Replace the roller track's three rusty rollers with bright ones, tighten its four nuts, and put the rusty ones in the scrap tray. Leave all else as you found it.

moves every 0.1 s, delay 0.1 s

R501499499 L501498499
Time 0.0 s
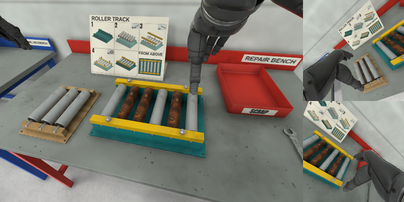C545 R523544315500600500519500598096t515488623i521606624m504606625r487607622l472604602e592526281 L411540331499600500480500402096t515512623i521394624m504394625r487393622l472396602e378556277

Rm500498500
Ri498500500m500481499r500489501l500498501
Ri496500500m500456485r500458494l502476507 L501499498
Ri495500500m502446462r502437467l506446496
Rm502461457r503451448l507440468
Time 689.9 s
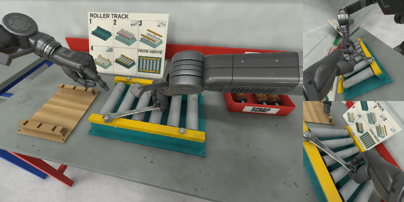C546 R507590332500600501468499595017t515531624i525562625m506564625r490543556l478542550e590531283 L451574338525597496405526519000t532422595i528391621m505460564r490462559l478463555e382540280

R503498488500506500500
R503499488500505500500
R502499488500505500500
R502499488499506500500
R502499489499506500500
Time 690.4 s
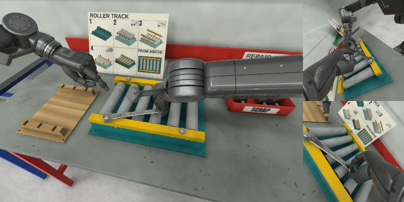C546 R507590327500600502478498598017t515531624i523563625m506564625r490543556l478542550e590530283 L451574338525597496405526519000t532422595i528391621m505460564r490462559l478463555e382540280

R502499492
Rt501524491i498487496
hold
R501499497
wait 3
R501499493500502500500
R502499489500505500500
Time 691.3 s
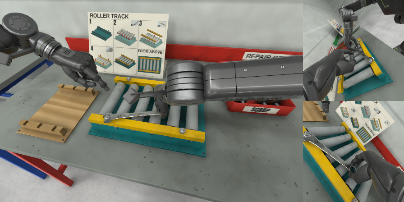C546 R508590325499600501482499598018t515532624i523563626m506564625r490543556l478542550e590529283 L451574338525597496405526519000t532422595i528391621m505460564r490462559l478463555e382540280

R501499487499506500500
R501499487499506499500
R500499487500506499500
R500499487500506500500e492494501
R500499487499506500500
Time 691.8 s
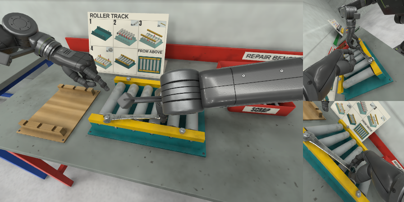C546 R508590320500600502493498600017t515532624i523563626m506565625r490543556l478542550e588528283 L451574338525597496405526519000t532422595i528391621m505460564r490462559l478463555e382540280

R500499487499506500500
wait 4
R500499496
hold
hold
hold
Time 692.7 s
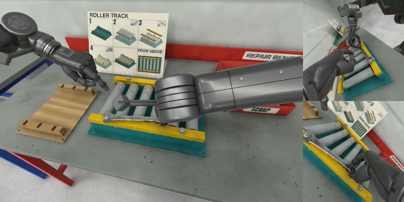C546 R507590317500600501499499600017t515532624i523563626m506565625r490543556l478542550e586526283 L451573338525597496405526519000t532422595i528391621m505460564r490462559l478463555e382540280

R500499493499502500500e496496500 Le501494500
R500500489499505500500
R500500486500506500500
R499501486500506500500
R499499487499506500500
R499499487499506500500
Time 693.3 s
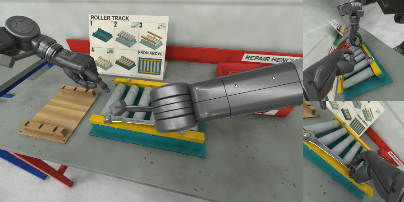C545 R507592314500600502507498600017t515532624i523563626m506565625r490543556l478542550e584526284 L451575339525597496405526519000t532422595i528391621m505460564r490462559l478463555e382540281

R498499487499506500500
R498499488500505500500
R499499491499503500500t501522491m500484493
R499500494499501500500
hold
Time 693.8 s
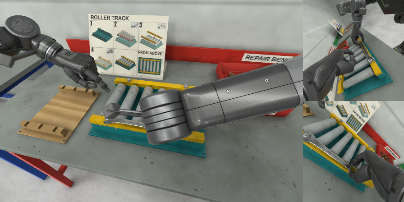C545 R506591310500600501517499599017t515532624i523563626m506565625r490543556l478542550e580525285 L451575339525597496405526519000t532422595i528391621m505460564r490462559l478463555e382540281

hold
R500499496
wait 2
R499499493499502500500
R498500490499504500500
R497500488500504500500
R497500488500504500500
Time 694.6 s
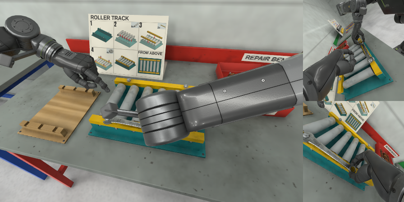C545 R506592309500600501520499598017t515532624i523563626m507565625r490543556l478542550e578525285 L451575339525597496405526519000t532422595i528391621m505460564r490462559l478463555e382540281

R497500488499504500500
R497500489499504500500
R497499489499505500500
R497500489499504500500
hold
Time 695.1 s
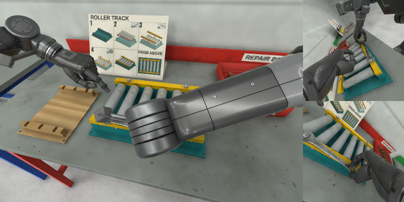C545 R505592305500600502528498596017t515532624i523564626m507565625r490543556l478542550e574524286 L451575339525597496405526519000t532422595i528391621m505460564r490462559l478463555e382540281

R499500494499501501500
hold
hold
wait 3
R499499493499501500500
R497500490499503500500t502521492
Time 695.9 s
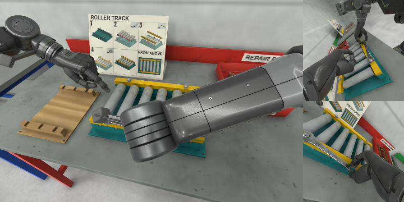C545 R504592304500600501531499595017t515532624i523564626m507565625r490543556l478542550e573524287 L451575339525597496405526519000t532422595i528391621m505460564r490462559l478463555e382540281

R496500489499504500500
R496499488499505500500
R496499488500505500500
R495500489500504500500
R496500491499502500500
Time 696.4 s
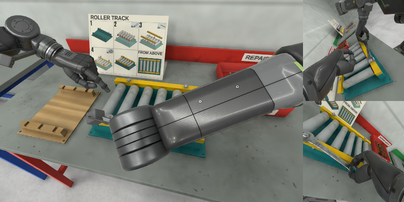C545 R503592301500600502538498592018t515532624i523564626m507565625r490543556l478542550e569524287 L451575339525597496405526519000t532422595i528391621m505460564r490462559l478463555e382540281

Re496498500
hold
R499499496
hold
hold
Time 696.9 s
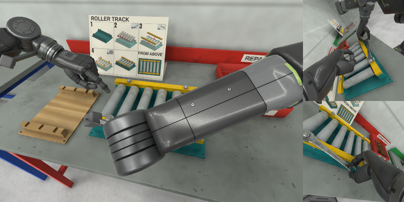C545 R502592300501600501540498592018t515532624i523564626m507565625r490543556l478542550e567524287 L451575339525597496405526519000t532422595i528391621m505460564r490462559l478463555e382540281

hold
R497499493499502501500t502523491i498485495m498482492
R495499489499505501500
R493499486499506500500
R493499486500507500500
R493499487500507500500
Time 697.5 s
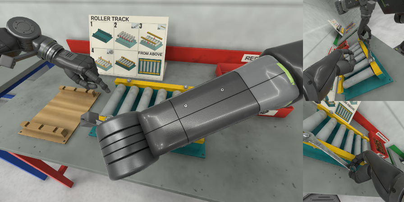C545 R501592298500600501546499589017t515532623i524564626m505565625r490543556l478542550e564524288 L451575339525597496405526519000t532422595i528391621m505460564r490462559l478463555e382540281

R493499487499506501500
R492499487499506501500
R492499487499506500500
R494499490499504500500
hold
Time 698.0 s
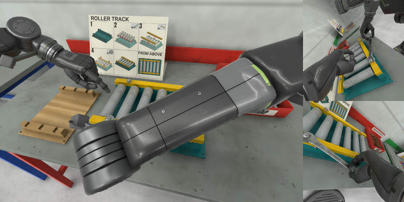C545 R498592294500600502555498584017t515533623i524564626m505566625r490543556l478542550e557524288 L451575339525597496405525519000t532422595i528391621m505460564r490462559l478463555e382540281

hold
hold
hold
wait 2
R496500492499503501500
R493500489499505501500
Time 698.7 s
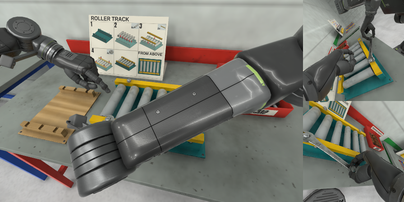C545 R497592293501600501557498582017t515533623i524564626m505566625r490543556l478542550e556524288 L451575339525597496405526519000t532422595i528391621m505460564r490462559l478463555e382540281

R491500487499506500500
R491499487499507500500
R491499487499507501500
R491499488499506501500t502522492i498484495
R491499488499506501500e486496497
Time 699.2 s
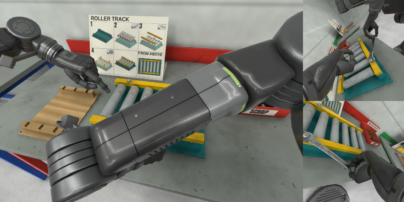C545 R494592289501600501567499575017t515533623i524564626m505566625r490543556l478542550e550525288 L451575339525597496405526519000t532422595i528391621m505460564r490462559l478463555e382540281

R491499488499506501500 Le501502502
R493500491e488495496
R495500493499501500500i497482494m501480491
hold
R498500495499500501500
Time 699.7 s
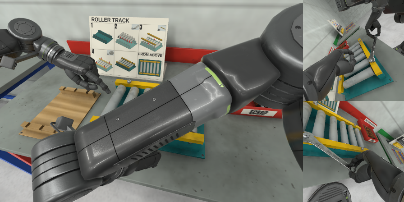C545 R491593288501600501571498570017t515533624i524565626m506566626r490543556l478542550e545523287 L451576340525597496405526519000t532422595i528391621m505460564r490462559l478463555e382541281

hold
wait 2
R499499497499498501500
R501499499499497501500
R502499500499496501500
R502499501500496501500
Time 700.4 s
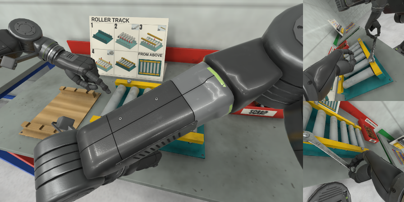C545 R492593288501600501571499571017t516533624i524564626m507566625r490543556l478542550e546523287 L451576340525597496405526519000t532422595i528391621m505460564r490462559l478463555e382541281

R502499500
hold
Rt500525491i498485494m498483492
hold
hold
R501499499500499500500
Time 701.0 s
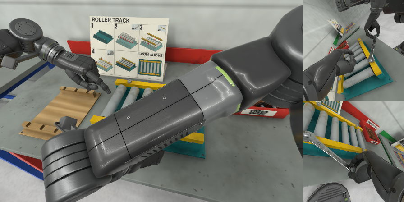C545 R493593289500600501568499573017t516531624i525562625m505564625r490543556l478542550e548523288 L451576340525597496405526519000t532422595i528391621m505460564r490462559l478463555e383541282

R502499500500498500500
R504499500500498500500
R505499498
R506500497
R507500495
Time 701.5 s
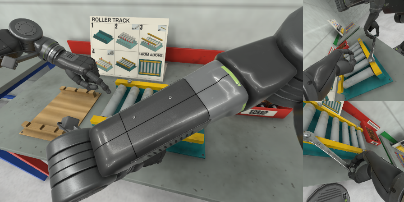C545 R494593289500600501566499575017t516530624i525562625m505563625r490543556l478542550e550523288 L451576340525597496405526519000t532422595i528391621m505460564r490462559l478463555e383541282

R507500495
R506499495t500526490i497487496m500485493
R506499495
R506499495
R505498496
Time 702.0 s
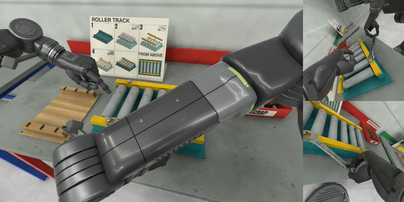C545 R496593287500600501566499575017t516530624i524562626m505563625r490543556l478542550e551523288 L452576340525597496405526519000t532422595i528391621m505460564r490462559l478463555e383541282

R505498496
R505498497
R503499498
hold
hold
R507499501499498500500
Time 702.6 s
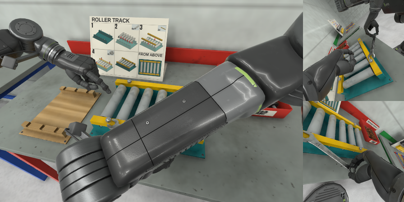C545 R498593286500600501566499575017t515530624i524562626m505563625r490543556l478542550e553523288 L451576340525597496405526519000t532422595i528391621m505460564r490462559l478463555e383541282

R514498504499496500500
R518497507499494500500
R518497508499494499500
R517497509499493498500
R515497510499492498500e519490494
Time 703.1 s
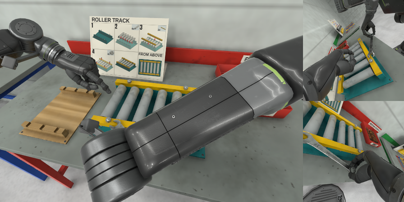C545 R504593289501600499561500580017t514530624i524561625m505563625r490543556l478542550e561522288 L451576340525597496405526519000t532422595i528391621m505460564r490462559l478463555e383541282

R515495512499490498500e519484490
R514494513499489498500
R514493516499487498500
R514495518498486497500
R514495521499485497500
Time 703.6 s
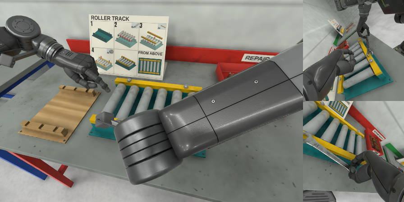C545 R511590295504600498547500588017t514530624i524561625m505563625r490543556l478542550e573517284 L451575339525597496405526519000t532422595i528391621m505460564r490462559l478463555e382540281

R513496521500484498500t503527489i498488495
R512497521500484499500
R511498521500484500500
R511498522500484500500
R510498522501484500500
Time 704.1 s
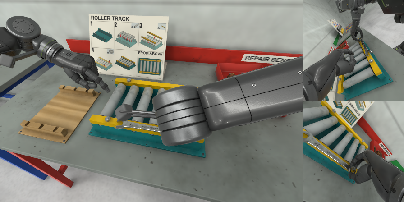C545 R518589307509600498517501598017t514530624i524561625m505563625r490543556l478542550e586520281 L451575339525597496405526519000t532422595i528391621m505460564r490462559l478463555e382540281

R510499523501484500500
R509499522500484501500
R508500522500484501500
R506500523500484501500
R506501523500484502500
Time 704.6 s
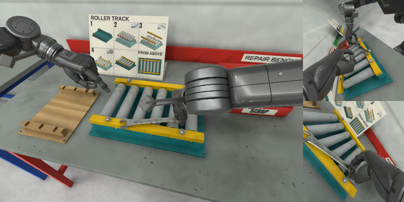C545 R522589319509600500488501599017t515530624i524561625m505563625r490543556l478542550e598525277 L451575339525597496405526519000t532422595i528391621m505460564r490462559l478463555e382540281

R506501523500484503500
R505502522500484503500
R504502522500485502500e507511499
R502501520500485502500
R502501518500486502500
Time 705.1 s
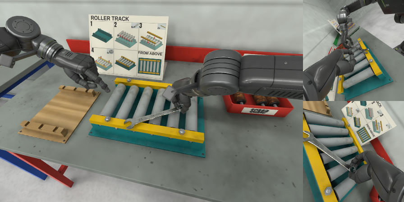C545 R524590330505600501463501593017t515530624i524561625m505563625r490543556l478542550e603532276 L451575339525597496405526519000t532422595i528391621m505460564r490462559l478463555e382540281

R501501517500487502500
R501501516500487502500e499509503
R500500515500487502500
R499501514500487502500
R498501514500487501500
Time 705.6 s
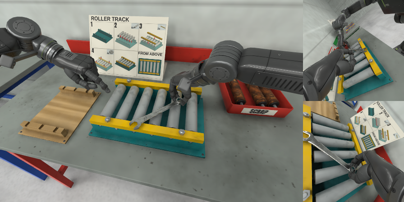C545 R524592341502600501440500580017t515530624i524561625m505563625r490543556l478542550e603537277 L451575340525597496405526519000t532422595i528391621m505460564r490462559l478463555e382541281

R497500513500487501500
R497499513500486500500
R496499512500486500500
R495499511501487500500
R494499511501487500500
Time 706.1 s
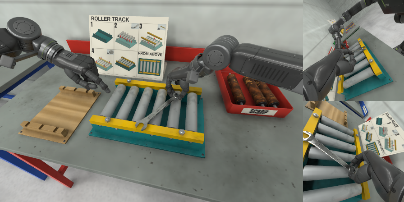C545 R523592348501600501424500565017t515530624i524561625m505563625r490543556l478542550e599544282 L451575340525597496405526519000t532422595i528391621m505460564r490462559l478463555e382541281

R494499510500486500500
R494499509500486500500
R493499508501486500500
R492497508501486500500e478504510
R491498508500485500500
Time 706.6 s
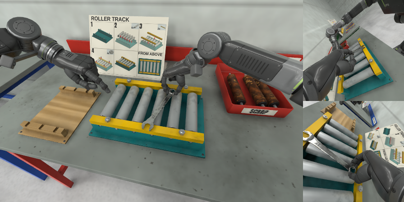C545 R519592354500600501409500542017t515530624i524561625m505563625r490543556l478542550e591549286 L451575340525597496405526519000t532422595i528391621m505460564r490462559l478463555e382541281

R489498508500484500500
R487499506500483500500
R487498505501483500500
R488498503501484500500
R490499502500485500500
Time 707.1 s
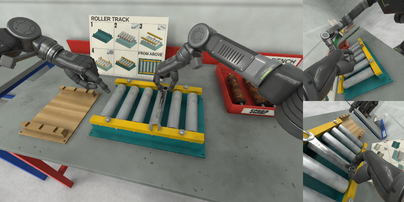C545 R513592359500600501401500514017t515530624i524562625m505563625r490543556l478542550e575551292 L451576340525597496405525519000t532422595i528391621m505460564r490462559l478463555e382540281

R492499500500487500500
R494499499500489499500
R496499499501490499500
R496498499500491500500
R498499499500492500500
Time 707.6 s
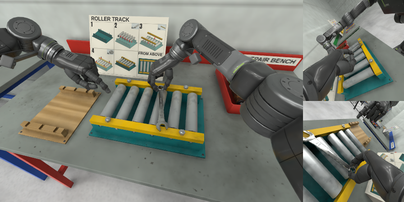C545 R509592360500600501400500493017t515530624i524562625m505563625r490543556l478542550e559550294 L451576339525597496405525519000t532422595i528391621m505460564r490462559l478463555e382540281

R499498496500493500500e450493495
R500498494
hold
R503498497
hold
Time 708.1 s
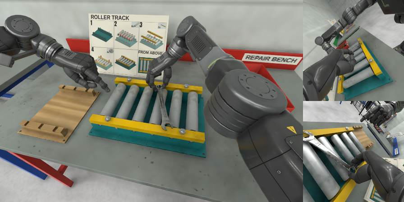C545 R508591359499600501402500481017t515530624i524562625m505563625r490543556l478542550e540546291 L451575339525597496405526519000t532422595i528391621m505460564r490462559l478463555e382540281

hold
hold
hold
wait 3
Re508502501
Re528504504
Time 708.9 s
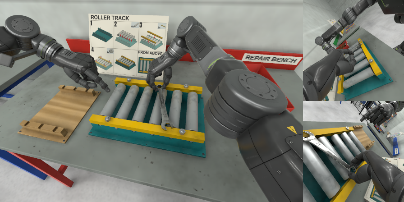C545 R508591359500600501402500482017t515530624i524562625m505563625r490543556l478542550e540547291 L451575339525597496405526519000t532422595i528391621m505460564r490462559l478463555e382540281

R503499494
R504499492
R503498493
R501498493
R501499494
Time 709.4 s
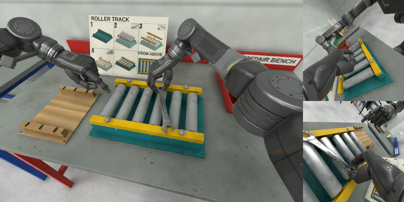C545 R508592358500600501402500482017t515530624i524562625m505563625r490543556l478542550e556549294 L451576339525597496405525519000t532422595i528391621m505460564r490462559l478463555e382540281

R502499494500500502500
R503498494500500504500
R504498494500500504500
R503499495500500504500
R502500494
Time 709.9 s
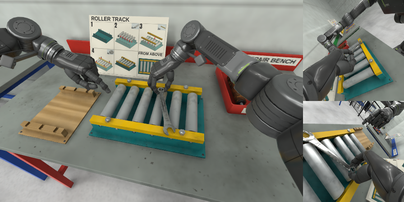C545 R509592356496600501402496482017t515530624i524562625m505563625r490543556l478542550e564551293 L451575340525597496405526519000t532422595i528391621m505460564r490462559l478463555e382540281

R503499493500500503500
R503498493500500503500
R504499494499500503500
hold
hold
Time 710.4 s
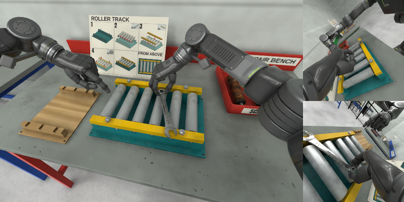C545 R510592354491600500402491482017t515530624i524561625m505563625r490543556l478542550e570553293 L451575340525597496405526519000t532422595i528391621m505460564r490462559l478463555e382541281

hold
hold
hold
R501498498
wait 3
R503498501501501499500
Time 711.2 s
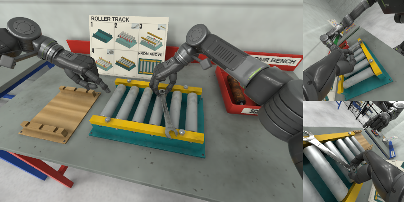C545 R510592353491600500402491482017t515530624i524561625m505563625r490543556l478542550e571553293 L451576340525597496405526519000t532422595i528391621m505460564r490462559l478463555e382540281

R506498505500503497500
R507498506500504497500
R506499506500504497500
R506499506500504497500
R506498506500504497500
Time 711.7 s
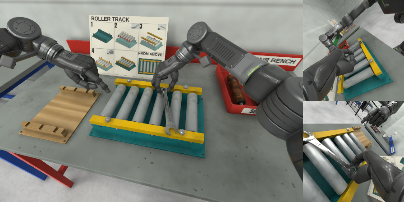C545 R513592356495600500401496487017t515530624i524561625m505563625r490543556l478542550e569552293 L451576340525597496405526519000t532422595i528391621m505460564r490462559l478463555e382540281

R506498507500504497500
R506498506500503497500
R504499503500501498500
R502499500501498498500
R502499499501497498500
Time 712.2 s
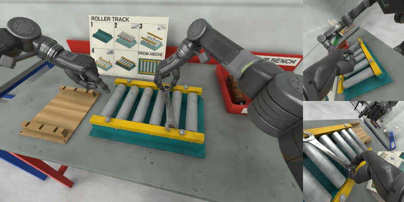C545 R515592360500600500400500491017t515530624i524562625m505563625r490543556l478542550e564550293 L451576340525597496405526519000t532422595i528391621m505460564r490462559l478463555e382540281

R502498499500496499500
R502499499500497499500t501527490m500486494
R501499499500497499500
R501498498500497498500
R500498496500496498500
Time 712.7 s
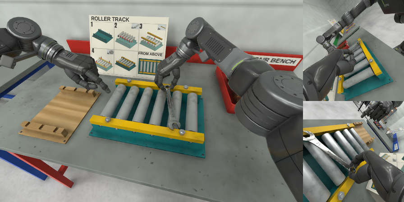C545 R516593361502600500401502486017t515530624i524562625m506563625r490543556l478542550e557549294 L451576340525597496405526519000t532422595i528391621m505460564r490462559l478463555e382540281

hold
R501499496500497499500e482499499
R501499495501496499500
R500499494500496499500e492499499
hold
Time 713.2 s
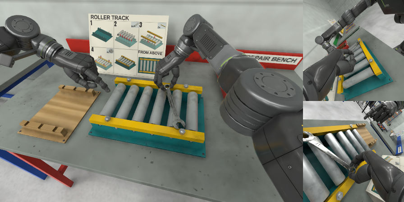C545 R515592359505600501402505479017t515530624i524561625m506563625r490543556l478542550e548547293 L451575339525597496405526519000t532422595i528391621m505460564r490462559l478463555e382540281

R501498496
hold
hold
hold
Re510501500
R501499497500501500500e518502500
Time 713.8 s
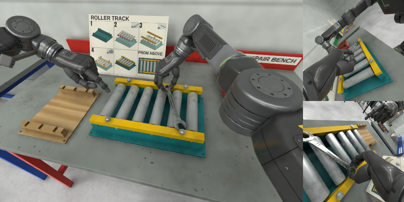C545 R516592359505600501402505479017t515530624i524561625m506563625r490543556l478542550e548547293 L451575339525597496405526519000t532422595i528391621m505460564r490462559l478463555e382540281

R503499496500502500500e521503501
R502498495
R502498494501501500500
R501499494
R503499494
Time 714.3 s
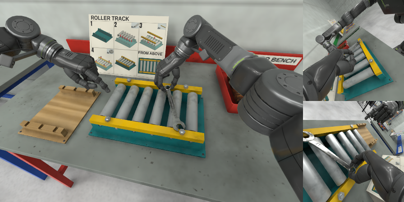C545 R516592358506600501402506481017t514530624i524561625m506563625r490543556l478542550e558548293 L451575339525597496405526519000t532422595i528391621m505460564r490462559l478463555e382540281

hold
R500499498
hold
hold
hold
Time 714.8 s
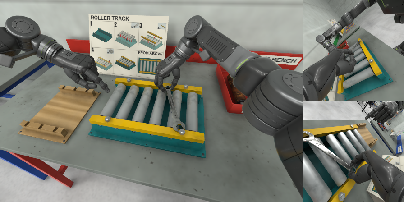C545 R516592358505600501402505481017t514530624i524561625m506563625r490543556l478542550e560548293 L451575339525597496405526519000t532422595i528391621m505460564r490462559l478463555e382540281

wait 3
R502499498
hold
R503500498
R503500498499499501500
R501500497
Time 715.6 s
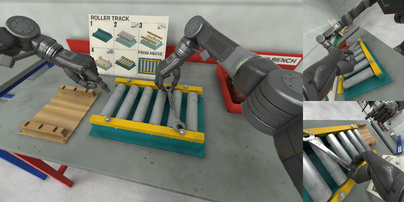C545 R516592358505600501402505481017t514530624i524562625m506563625r490543556l478542550e560548293 L451575339525597496405526519000t532422595i528391621m505460564r490462559l478463555e382540281

R498499496500498501500
R498498496500498501500
R499498496500497501500
R501498497500499501500
R505498497500502500500
